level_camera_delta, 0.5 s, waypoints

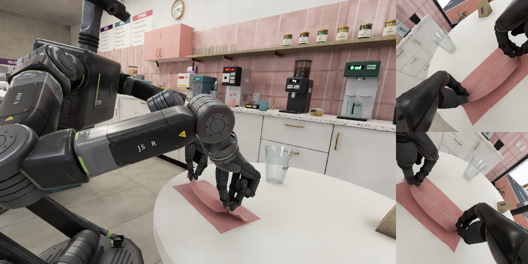R 85 238 435, -3 100 -2, 76 4 65, 0, tips 16 44 122, 24 55 125, 6 50 123, -10 43 56, -22 42 51. L 4 237 592, -4 100 -5, -94 -6 -35, 0, tips 15 -40 126, 24 -50 126, 7 -51 126, -11 -43 56, -22 -42 51. Camera 279, 1 18 98, 100 -7 0

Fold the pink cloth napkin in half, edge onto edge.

R524477513504497507500t501508497i498493498m500498499r500500500l501500500 L518478512494502499500t502479493i497508497m499508495r500500500l501500500
